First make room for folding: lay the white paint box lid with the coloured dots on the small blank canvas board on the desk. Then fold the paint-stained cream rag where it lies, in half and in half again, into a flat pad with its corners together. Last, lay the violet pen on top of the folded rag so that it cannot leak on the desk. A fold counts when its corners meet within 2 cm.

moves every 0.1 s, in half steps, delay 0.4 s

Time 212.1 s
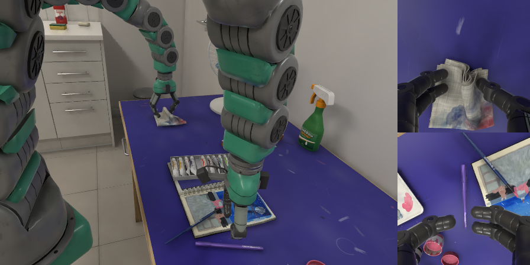C529 R531599340500600500501500600019t500481629i512517630m488518631e509476316 L477615495500600500589500545040t500527645i512470646m488470646e441505462

hold
hold
hold
hold
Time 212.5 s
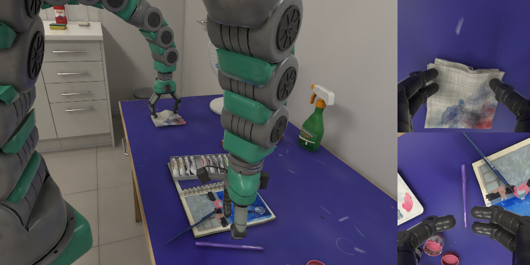C529 R531599340500600500501500600019t500481629i512517630m488518631e509476316 L477615495500600500589500545074t500547645i512455646m488455646e441505462

L500490500
L500476500
L500460500
L500450500
L500452500
L500474500
L500492500
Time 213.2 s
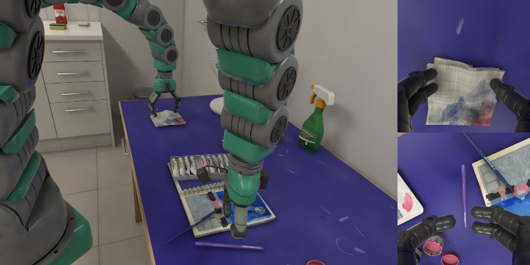C529 R531599340500600500501500600019t500481629i512517630m488518631e509476316 L477611495500600500589500545076t500547645i512454646m488454646e440502461

hold
L496498502500500500500
L483494511
L467486524500502500500
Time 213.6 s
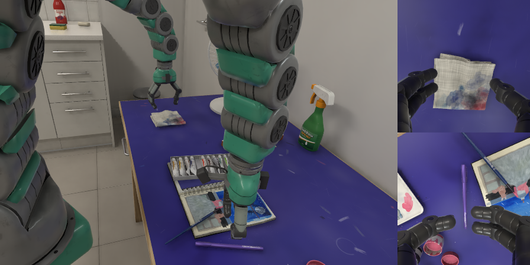C529 R531599340500600500501500600019t500481629i512517630m488518631e509476316 L477604495501600500589499545076t500547645i512454646m488454646e439498459

L451478537
L440470547500502500500
L433466554500504500500
L428464558
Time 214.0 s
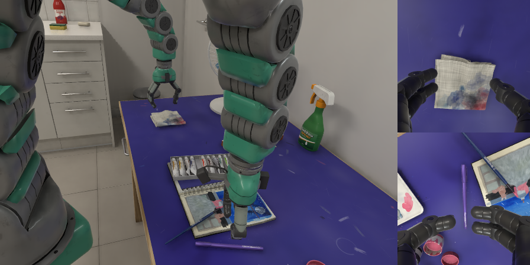C529 R531599340500600500501500600019t500481629i512517630m488518631e509476316 L476603496500600500589499545076t500547645i512454646m488454646e438497460

L424462560501502503500
L426462557501504503500
L433466554
L440472547500502500500
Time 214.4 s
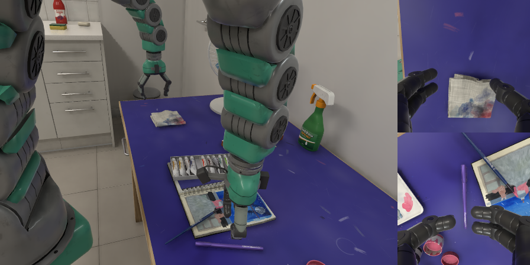C529 R531599340500600500501500600019t500481629i512517630m488518631e509476316 L462596507501600500591499543076t500547645i512454646m488454646e426490468

L456480533
L468486522
hold
L496500502
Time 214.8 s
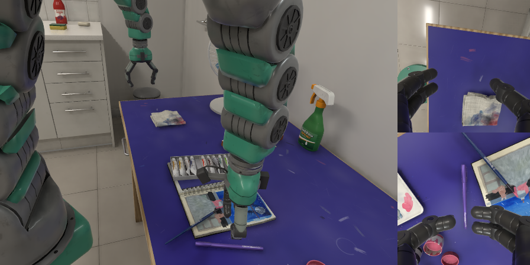C529 R531599340500600500501500600019t500481629i512517630m488518631e509476316 L448590518500600500591500541076t500547645i512454646m488454646e418487473

hold
hold
R507514500 L500500500500502500500
R514528500500502500500
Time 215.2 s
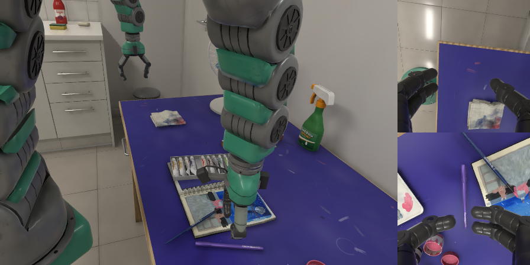C529 R531599340500600500501500600019t500481629i512517630m488518631e509476316 L441586523500600500591500540076t500547645i512454646m488454646e412485476

R521544502
R525554502500502500500
R525558502
R519556500501502498500
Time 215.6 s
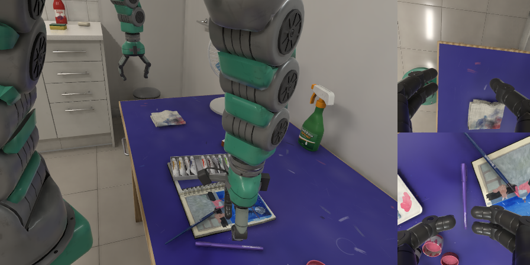C529 R533601340499600500501500600019t500481629i512517630m488518631e510476316 L441586523500600500592500540076t500547645i512454646m488454646e412485476

R507548500
R502534501
R497522501
R498516499
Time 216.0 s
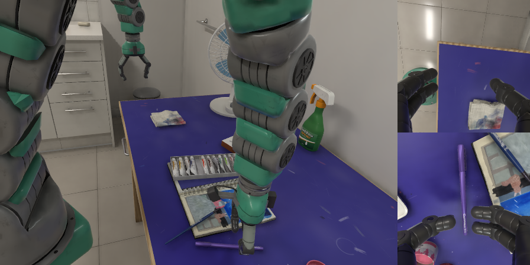C529 R538614340498600500503500600019t500481629i512517630m488518631e522487321 L441586523500600500592500540076t500547645i512454646m488454646e412485476

R500510500
hold
Ri500501501m500500501
hold
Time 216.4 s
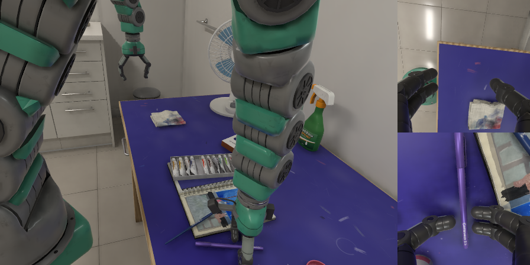C529 R538619340499600500503500600019t500481629i512517630m488518631e524490324 L441586523500600500592500540076t500547645i512454646m488454646e412485476

Rt500502501i500498501m500498501
Rt500505501i500496501m500496501
R500502500i500495500m500495500
Rt500504500i500495500m500495500
Rt500503500i500495500m500495500
Rt500503500i500495500m500495500
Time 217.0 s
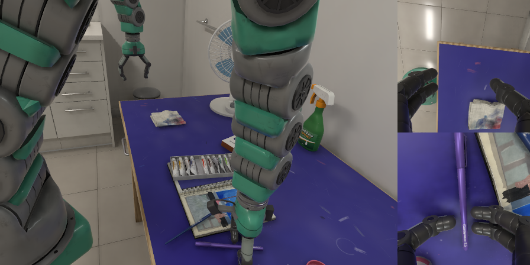C529 R538620340499600500503500600017t500482629i512516630m488517630e524490324 L441586523500600500592500540076t500547645i512454646m488454646e412485476

Rt500503500i500495500m500495500
Rt500499500i500501500m500495500
Rt500500499i500499499m500500499
Rt500502498i500498499m500499499
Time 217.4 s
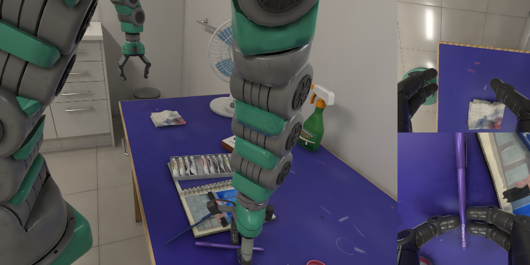C529 R538620340499600500503500600006t500487629i512510630m488511630e524490324 L441586523500600500592500540076t500547645i512454646m488454646e412485476

Rt500504498i500497499
hold
Rm500498499
Ri500497499
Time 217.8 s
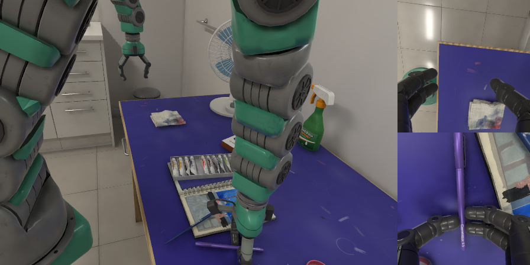C529 R538620340499600500503500600005t500487629i512509630m488508630e524490324 L441586523500600500592500540076t500547645i512454646m488454646e412485476

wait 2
R500494500
R500484500
R502476501
R502472501
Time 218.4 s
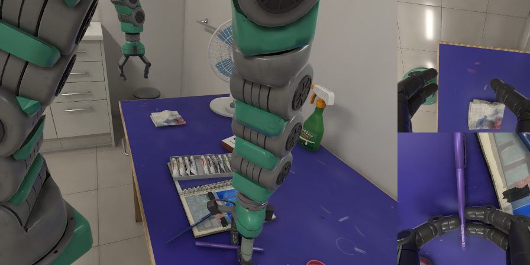C529 R538620340499600500503500600003t500488629i512509630m488508630e525490324 L441586523500600500592500540076t500547645i512454646m488454646e412485476

R500460500
R498444499
R499432504
R495430511
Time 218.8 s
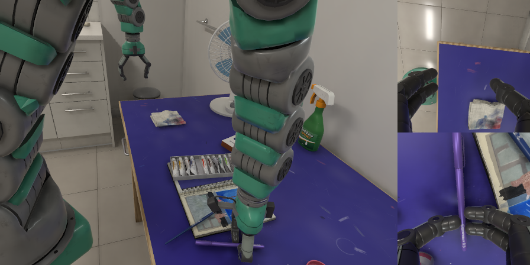C529 R538617340500600500503500600003t500488629i512508630m488509630e523488323 L441586523500600500592500540076t500547645i512454646m488454646e412485476

R488438533499502502500
R480452556499504502500
R471474579499506502500
R466490595500506500500
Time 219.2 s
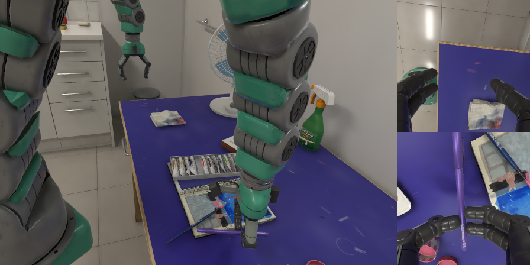C529 R538606341500600500503500600003t500488629i512508630m488509630e517481318 L441586523500600500592500540076t500547645i512454646m488454646e412485476

R463498607500506500500
R461500613502508501500
R460500615502508501500
R461500613502508501500
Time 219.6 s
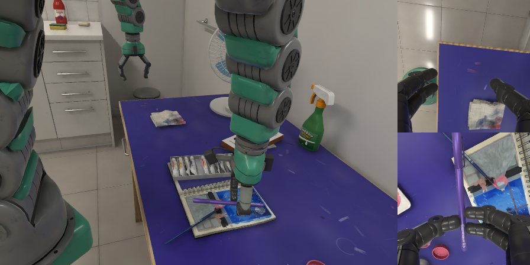C529 R534595352500600500506500600003t500488629i512508630m488509630e510473325 L441586523500600500592500540076t500547645i512454646m488454646e412485476

R462500616500508500500
R461500613501508498500
R458502614503506499500
R459500612503506499500
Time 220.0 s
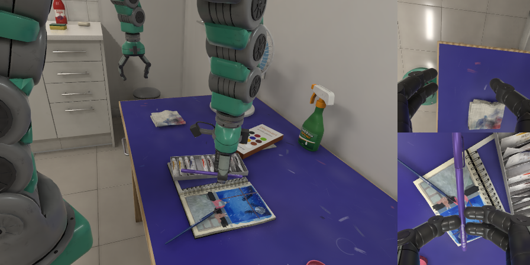C529 R525595378499600499512501599003t500488629i512508630m488509630e506472352 L441586523500600500592500540076t500547645i512454646m488454646e412485476

R461498613502508501500
R459500612502508501500
R461502613501508498500
R462500616501508498500
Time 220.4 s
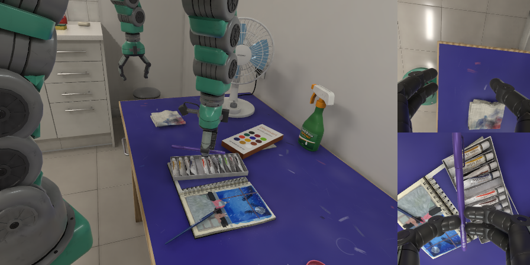C529 R516595403500600499517501599003t500488629i512508630m488509630e499474373 L441586523500600500592500540076t500547645i512454646m488454646e412485476

R460500615503508499500
R459502612503508499500
R463500614503506499500
R462500612501506498500
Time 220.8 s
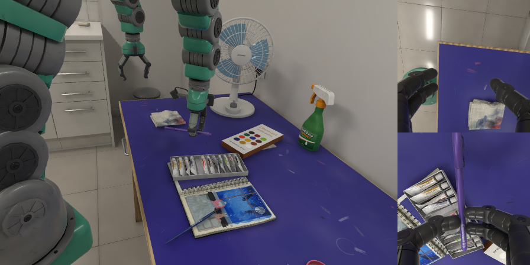C529 R509595424500600499522501598003t500488629i512508630m488509630e493476388 L441586523500600500592500540076t500547645i512454646m488454646e412485476

R463500614501508498500i500496498
R463502614503508499500
R462508609503508499500
R465514604503506499500
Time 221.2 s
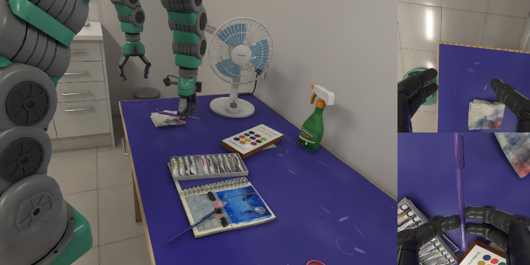C529 R499595452499600498528502596003t500488629i512508630m488509630e483482412 L441586523500600500592500540076t500547645i512454646m488454646e412485476

R476534580503504499500
R486552553504504498500
R495554523
R501544506
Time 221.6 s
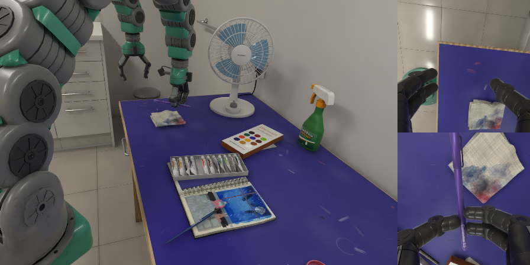C529 R492595473499600498533502595003t500488629i512508630m488509630e476488425 L441586523500600500592500540076t500547645i512454646m488454646e412485476

R506526499
hold
R501500498500500500500
R501500498
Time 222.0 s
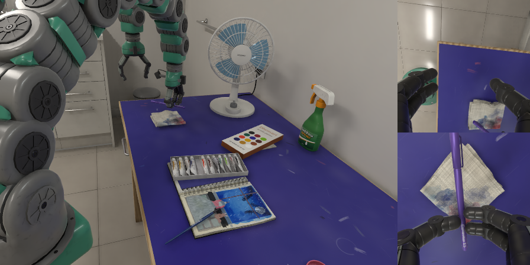C529 R487605486500600499535501594003t500488629i512508630m488509630e472501436 L441586523500600500592500540076t500547645i512454646m488454646e412485476

R501504498
R499514502
R496524502500502500500
R496530502
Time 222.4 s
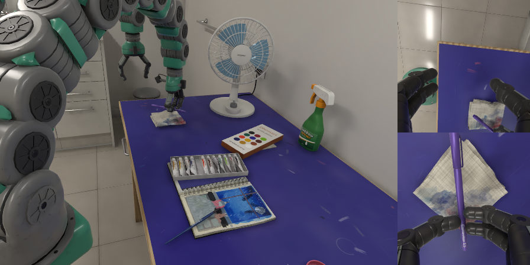C529 R488607485500600500535500594003t500488629i512508630m488509630e472501436 L441586523500600500592500540076t500547645i512454646m488454646e412485476

R497528501
R497522501
R499518502
R500518500
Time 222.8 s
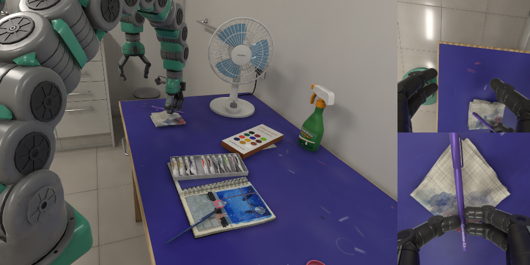C529 R487611486500600499536501593003t500488629i512508630m488509630e472504437 L441586523500600500592500540076t500547645i512454646m488454646e412485476

R500516500
R500510500
hold
hold
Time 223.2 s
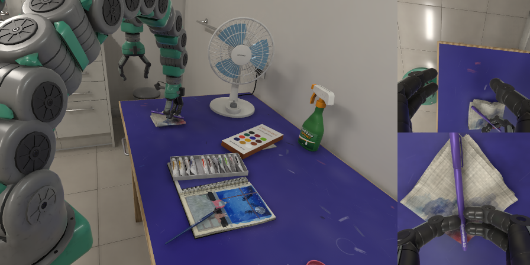C529 R487615486500600499536501593003t500488629i512508630m488509630e472507438 L441586523500600500592500540076t500547645i512454646m488454646e412485476

hold
Rt500502499i500499499m500499499
Rt500497500i500505500m500504500
Rt500492502i500511500m500510500
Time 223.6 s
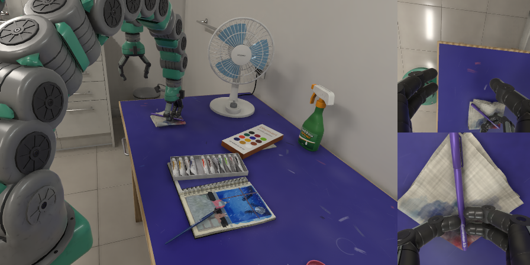C529 R487617486500600499536501593003t500488629i512508630m488509630e472508439 L441586523500600500592500540076t500547645i512454646m488454646e412485476

Rt500491501i500512501m500511501
Rt500493501i500509501m500509501
Rt500496500
Ri500502500
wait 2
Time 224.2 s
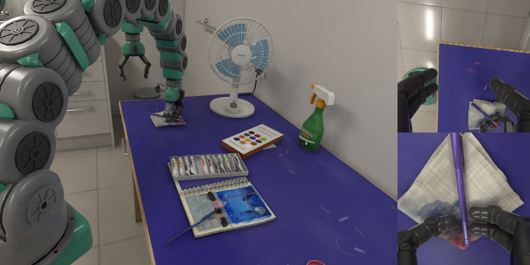C529 R487617486500600499536500593017t500482630i512516630m488516630e472508439 L441586523500600500592500540076t500547645i512454646m488454646e412485476

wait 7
R500492500
R500478500
R502464501
R502456501
R501442498
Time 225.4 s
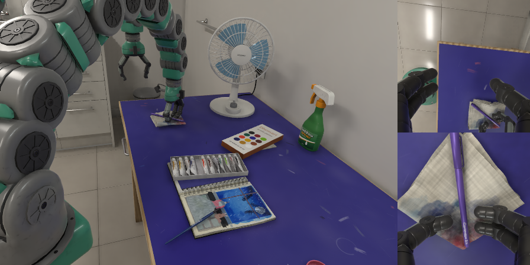C529 R487617486500600499536500593026t500478630i512521631m488521631e472508439 L441586523500600500592500540076t500547645i512454646m488454646e412485476

R502426494
R510420481
R521428461
R531436439
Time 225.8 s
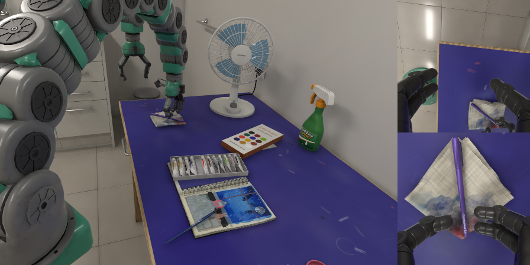C529 R487611486500600500536500593026t500478630i512521631m488521631e472504437 L441586523500600500592500540076t500547645i512454646m488454646e412485476

R541448419
R548452409
R550456403
R549456408e542452418
